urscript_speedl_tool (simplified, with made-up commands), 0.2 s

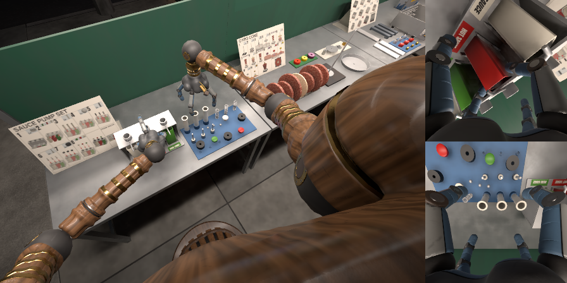R -82 730 693, 0 100 0, -97 0 25, 156, tips 0 -91 179, 86 0 179, 0 84 179, -87 0 179. L -336 838 522, -38 66 65, -86 0 -50, 61, tips 0 40 178, 115 0 177, 0 -40 178, -116 0 177. Base. Camera 1773, 0 86 51, 100 0 0

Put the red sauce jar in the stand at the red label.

right: speedl(in_tool([0.136, 0.164, 0.089, 0.00, 0.00, 0.00]), a=5)
right: rq_move(73)
right: set_thumb([0.000, 0.026, 0.000])
right: set_index([-0.034, 0.000, 0.000])
right: set_middle([0.000, -0.037, 0.000])
right: set_ring([0.033, 0.000, 0.000])
left: speedl(in_tool([-0.014, 0.002, -0.100, 0.00, 0.00, 0.00]), a=5)
left: rq_move(171)
left: set_thumb([0.000, 0.000, 0.000])
left: set_index([0.035, 0.000, -0.017])
left: set_middle([0.000, 0.000, 0.000])
left: set_ring([-0.035, 0.000, -0.018])
set_base([0.000, 0.000, 0.00])
